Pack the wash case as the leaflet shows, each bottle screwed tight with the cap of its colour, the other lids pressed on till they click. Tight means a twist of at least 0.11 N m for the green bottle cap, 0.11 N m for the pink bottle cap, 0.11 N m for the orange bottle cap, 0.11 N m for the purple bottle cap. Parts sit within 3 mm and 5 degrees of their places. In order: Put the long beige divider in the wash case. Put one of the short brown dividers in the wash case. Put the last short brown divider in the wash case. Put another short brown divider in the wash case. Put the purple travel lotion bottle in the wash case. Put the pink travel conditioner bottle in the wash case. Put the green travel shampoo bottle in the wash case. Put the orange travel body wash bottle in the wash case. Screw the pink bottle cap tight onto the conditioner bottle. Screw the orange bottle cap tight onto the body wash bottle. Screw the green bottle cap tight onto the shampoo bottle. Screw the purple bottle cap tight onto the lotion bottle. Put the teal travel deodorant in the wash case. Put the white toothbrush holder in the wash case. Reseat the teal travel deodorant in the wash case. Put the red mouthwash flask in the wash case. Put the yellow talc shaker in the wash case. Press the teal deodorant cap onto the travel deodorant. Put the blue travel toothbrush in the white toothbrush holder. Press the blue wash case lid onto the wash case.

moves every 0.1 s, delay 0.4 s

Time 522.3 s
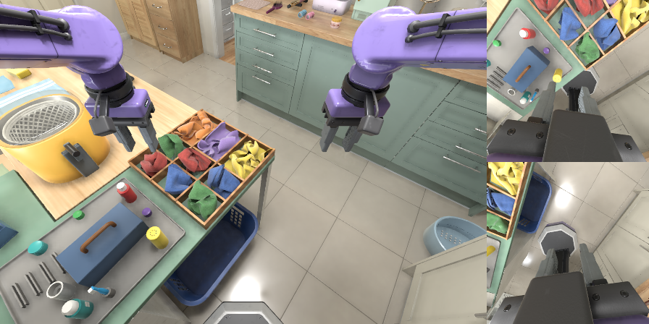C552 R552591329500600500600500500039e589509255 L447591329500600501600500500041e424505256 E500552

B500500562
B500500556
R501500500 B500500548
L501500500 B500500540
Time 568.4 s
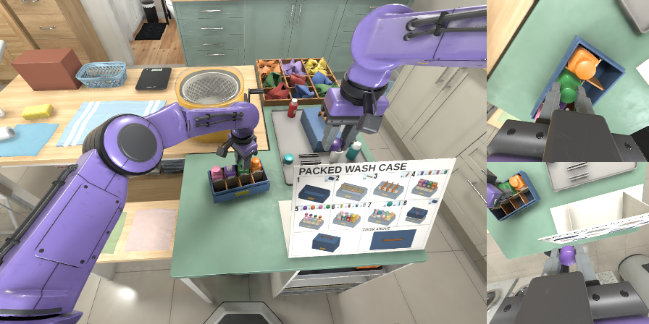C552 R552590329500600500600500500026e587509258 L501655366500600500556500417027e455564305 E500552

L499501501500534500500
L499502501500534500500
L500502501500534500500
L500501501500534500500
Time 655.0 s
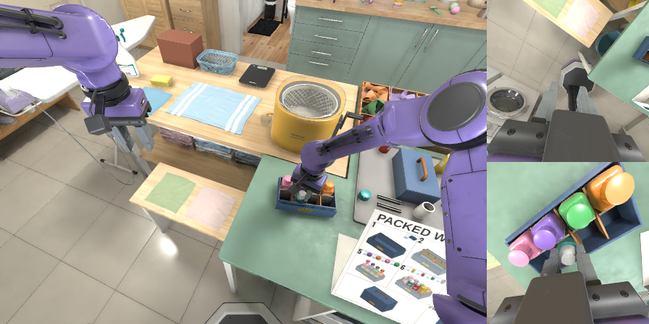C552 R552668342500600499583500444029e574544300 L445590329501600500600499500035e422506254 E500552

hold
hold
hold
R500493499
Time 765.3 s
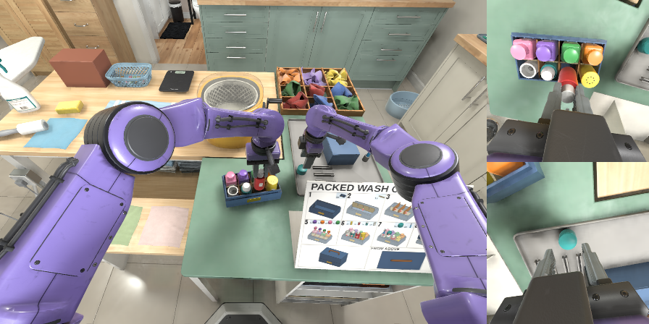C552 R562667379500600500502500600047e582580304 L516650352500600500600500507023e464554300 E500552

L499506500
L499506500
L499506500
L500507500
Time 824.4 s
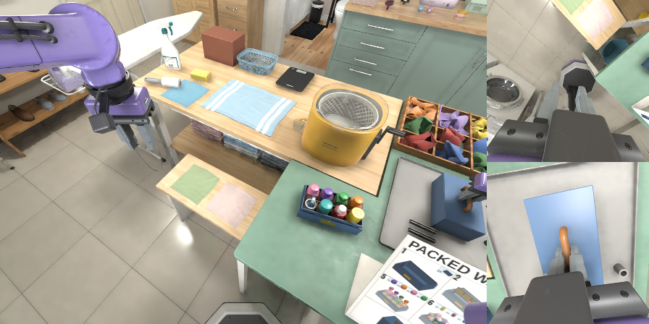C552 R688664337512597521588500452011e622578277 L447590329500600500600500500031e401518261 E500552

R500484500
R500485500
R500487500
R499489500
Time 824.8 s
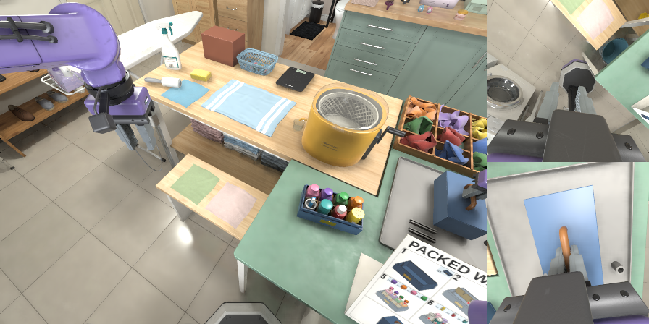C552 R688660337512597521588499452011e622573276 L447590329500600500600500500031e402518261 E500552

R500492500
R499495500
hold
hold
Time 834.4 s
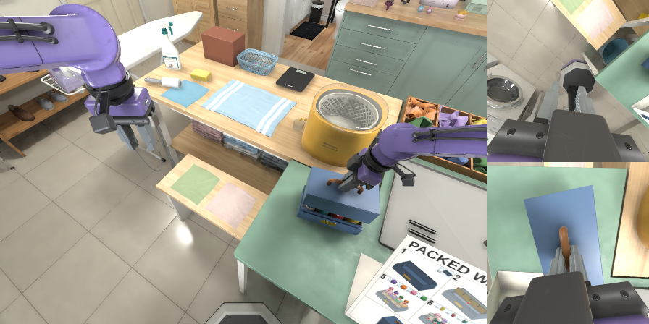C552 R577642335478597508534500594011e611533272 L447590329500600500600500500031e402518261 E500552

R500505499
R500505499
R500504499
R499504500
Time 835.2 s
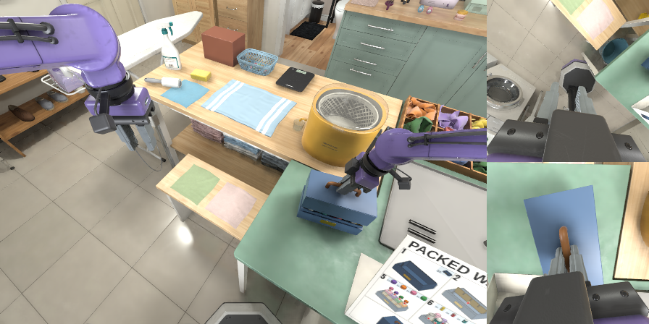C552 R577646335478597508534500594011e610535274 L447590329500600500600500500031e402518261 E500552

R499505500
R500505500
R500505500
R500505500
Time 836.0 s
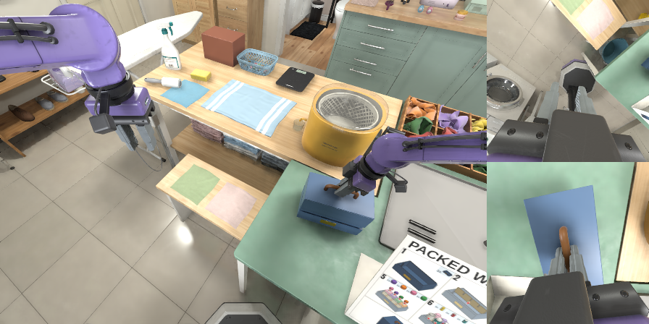C552 R577650335478597508534500594011e610537276 L447590329500600500600500500031e402518261 E500552

R500505500
R500505500
R500505500
R500499500
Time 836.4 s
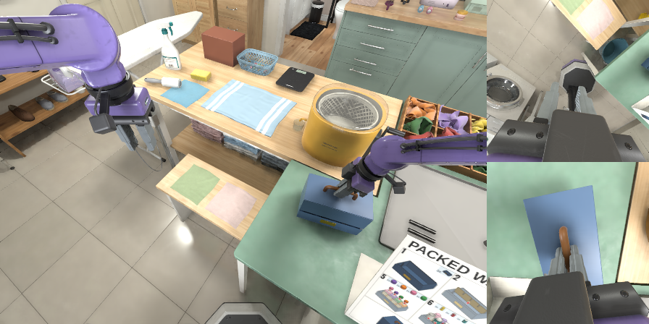C552 R577652336478597508534500594011e610538277 L447590329500600500600500500031e402518261 E500552

hold
hold
hold
hold
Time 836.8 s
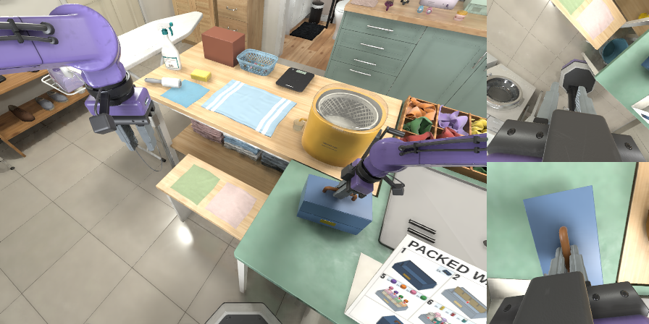C552 R577653336478597509534499594011e610538278 L447590330500600500600500500031e402518261 E500552

hold
R500501500
R500503500
R500506500
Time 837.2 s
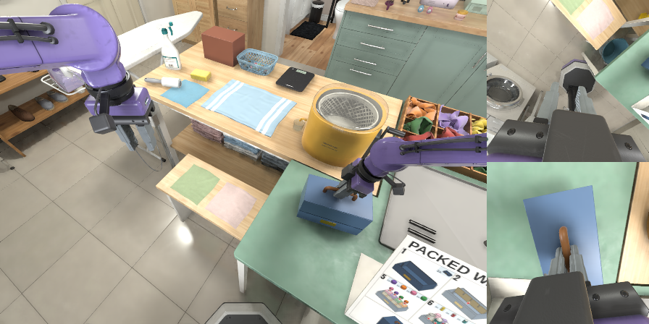C552 R577653335478597509534499594011e610538277 L447590329500600500600500500031e402518261 E500552

R500508500
hold
R500509500
hold
R500510500
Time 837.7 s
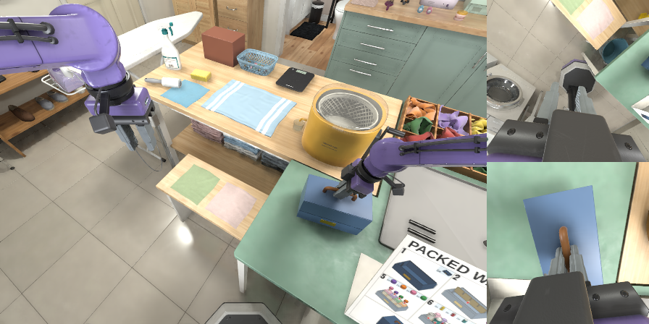C552 R577653336478597509534499594011e610538278 L447590330500600500600500500031e402518261 E500552

hold
hold
hold
hold
R500510501
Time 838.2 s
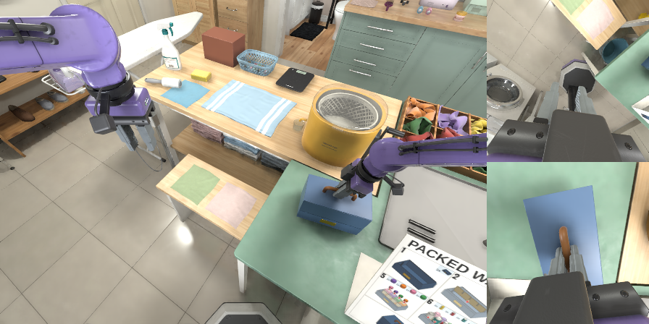C552 R577653336478597509534499594011e610539279 L447590330500600501600500500031e402518262 E500552

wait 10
R501502502500500500500
R501506502
R500508501499500500500
hold
R500507501
hold
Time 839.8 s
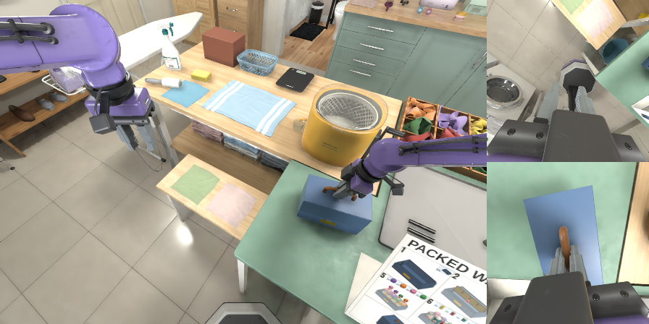C552 R577653336478597509534499594011e610539279 L447590330500600501600500500031e402518262 E500552

R500505501
R500504501
R500503501
R500502501
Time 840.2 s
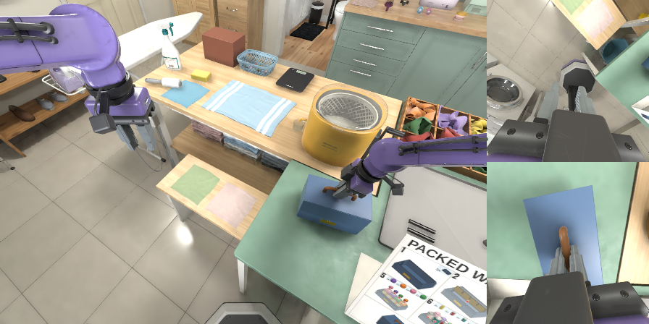C552 R577653336478597509534499594011e610539279 L447590330500600501600500500031e402518262 E500552

R500501501
hold
R500500501
R500499501
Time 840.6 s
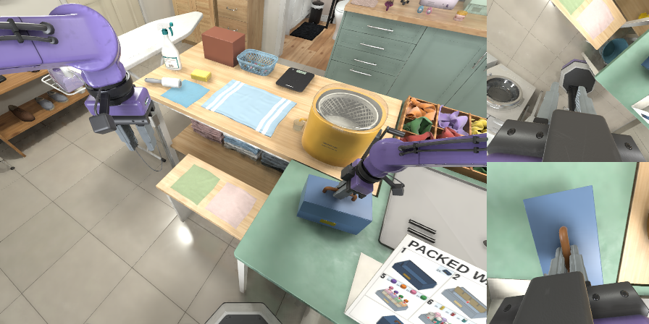C552 R577653336478597509534499594011e610538278 L447590330500600500600500500031e402518261 E500552

R500498501
R500497501
R500496501
R500495501
hold
R499495500
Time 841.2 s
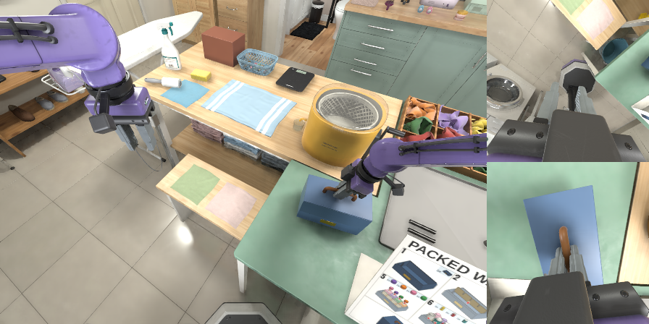C552 R577653335478597509534499594011e610538278 L447590329500600500600500500031e402518261 E500552

hold
R499494499
hold
hold
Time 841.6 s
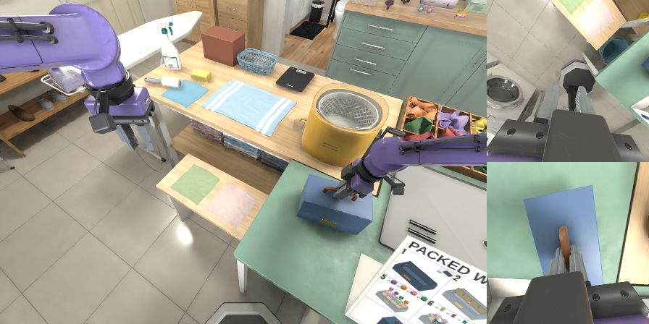C552 R577653335478597508534500594011e609538277 L447590329500600500600500500031e401518260 E500552

hold
R500497499
R500498499
R500499499
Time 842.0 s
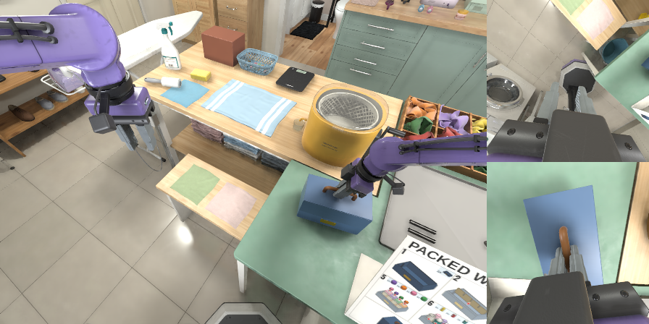C552 R577653335478597508534500594011e609538277 L447590329500600500600500500031e401518260 E500552

R500499499
hold
hold
hold
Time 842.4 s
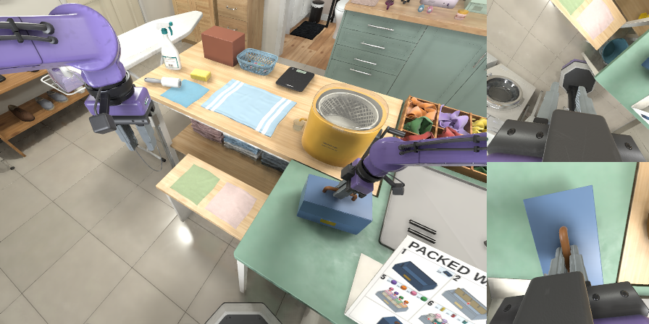C552 R577653335478597508534500594011e609538277 L447590329500600500600500500031e401518260 E500552

R500499499500500500539
hold
R500500499
hold
hold
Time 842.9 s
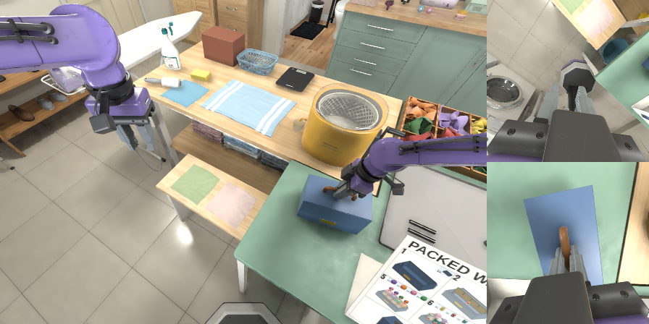C552 R577653336478597509534499594011e610538278 L447590329500600500600500500031e402518261 E500552

hold
hold
hold
R500495499500500500520
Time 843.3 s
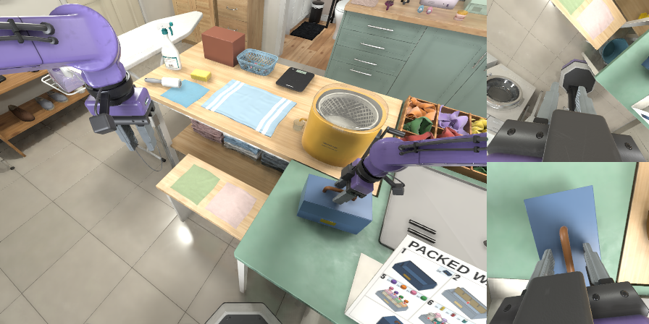C552 R577653336478597509534499594050e610538278 L447590329500600500600500500031e402518261 E500552

R500489499
R500480499
R501474498
R504469497
R507468496
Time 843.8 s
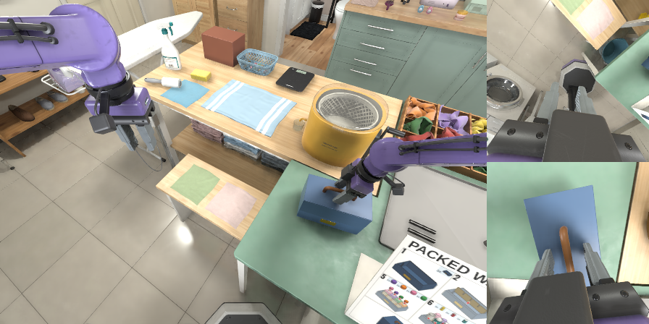C552 R577653336478597509534499594065e610538278 L447590329500600500600500500031e402518261 E500552

R513468496498502498500
R518469495497503496500
R523471493497503494500
R525473491497503494500
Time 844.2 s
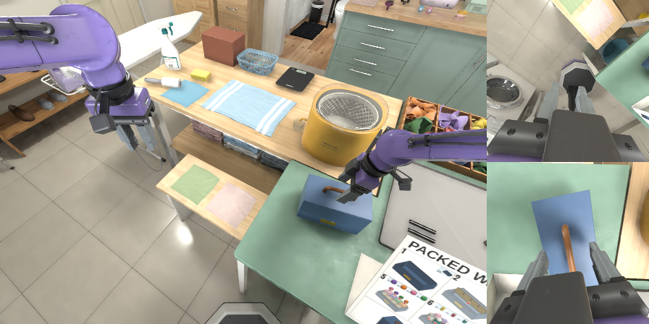C552 R577645335478597509534499594070e610534273 L447590329500600500600500500031e402518261 E500552

R527474491497504494500
R527474492497504494500
R526475493497504494500
R524477493497503494500
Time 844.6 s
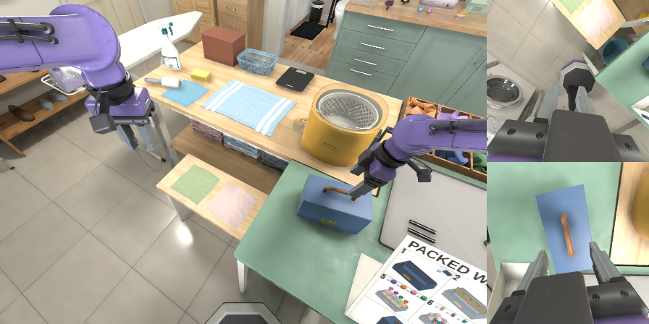C552 R583634333482598508536500593070e610528266 L447590329500600500600500500031e402518261 E500552

R520481493498502495500
R515486494498502497500e500495490
R509492496e501498494
R505496498499501499500e501500498
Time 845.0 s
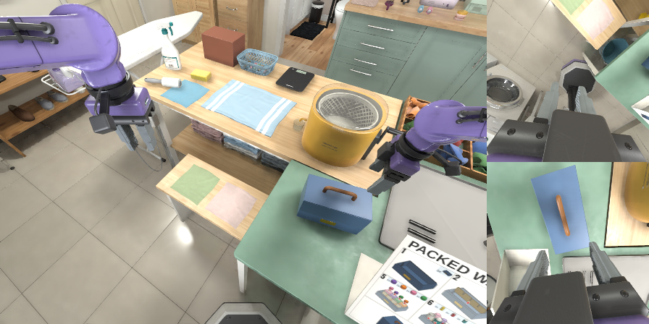C552 R592625330489599505541500591070e609523259 L447590329500600500600500500031e402518261 E500552

R502499500
hold
hold
hold
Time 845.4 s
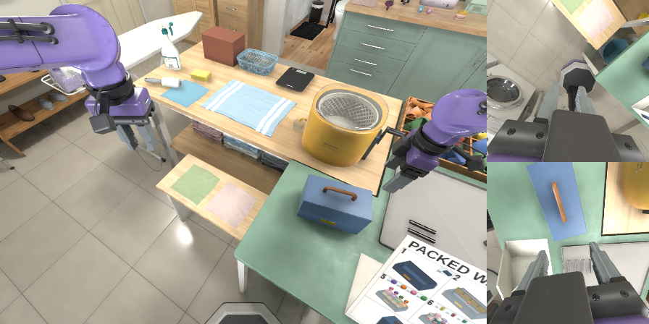C552 R598620328493600503543500590070e609521256 L447590329500600500600500500031e402518261 E500552

hold
hold
hold
hold
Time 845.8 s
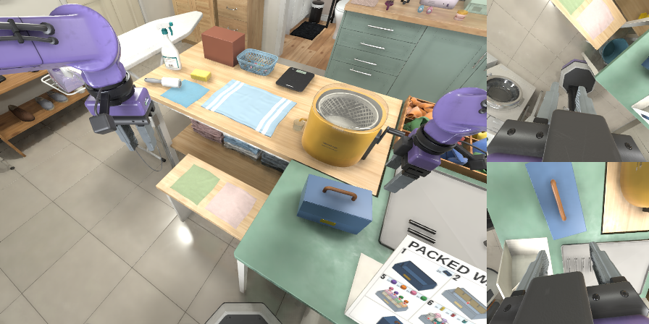C552 R598619328494600503543500590070e609521256 L447590329500600500600500500031e402518261 E500552

hold
hold
hold
hold
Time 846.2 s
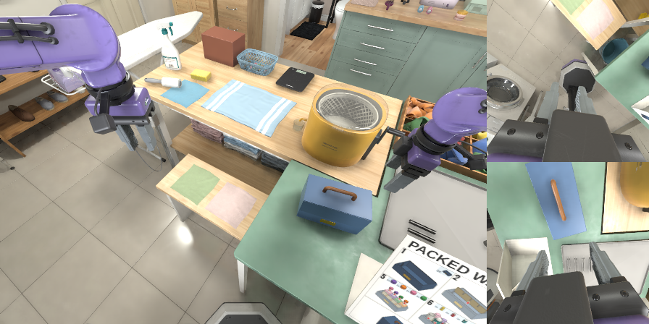C552 R598619328494600503543500590070e609521256 L447590329500600500600500500031e402518261 E500552

hold
hold
hold
hold
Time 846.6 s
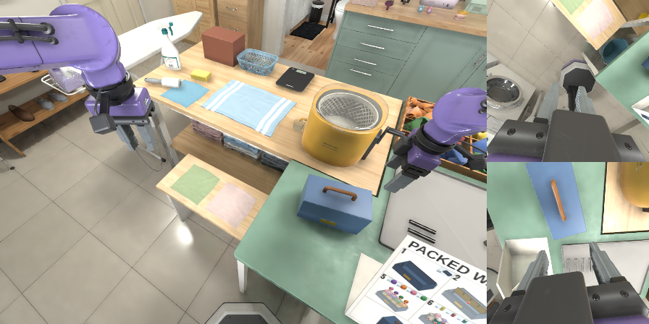C552 R598619328494600503543500590070e609521256 L447590329500600500600500500031e402518261 E500552

done
